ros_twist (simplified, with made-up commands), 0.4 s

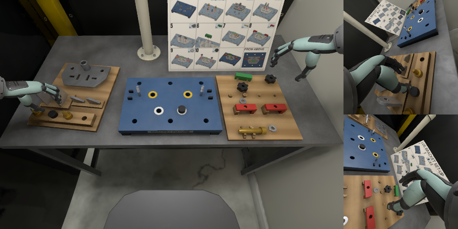R 481 -315 194, 0 0 -100, 76 65 -1, 60, tips 13 3 104, 18 76 105, 3 76 105. L 431 383 98, 1 -1 -100, -71 71 -1, 37, tips 12 -14 104, 20 -64 105, 6 -64 105. Base. Head 0 50. Camera 155 0 510, 50 0 -86, 0 -100 0

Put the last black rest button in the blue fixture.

right_twist: {linear: {x: 0.000, y: 0.001, z: 0.000}, angular: {x: 0.00, y: 0.00, z: 0.00}}
right_gripper: {position: 0.060}
right_thumb: {thumb_x: 0.000, thumb_y: 0.000, thumb_z: 0.000}
right_index: {index_x: 0.000, index_y: 0.000, index_z: 0.000}
right_middle: {middle_x: 0.000, middle_y: 0.000, middle_z: 0.000}
left_twist: {linear: {x: -0.003, y: 0.058, z: -0.034}, angular: {x: 0.00, y: 0.00, z: 0.00}}
left_gripper: {position: 0.037}
left_thumb: {thumb_x: 0.000, thumb_y: 0.000, thumb_z: 0.000}
left_index: {index_x: 0.000, index_y: 0.000, index_z: 0.000}
left_middle: {middle_x: 0.000, middle_y: 0.000, middle_z: 0.000}
cmd_vel: {linear: {x: 0.000, y: 0.000}, angular: {z: 0.000}}
head: {pan: 0.00, tilt: 0.00}
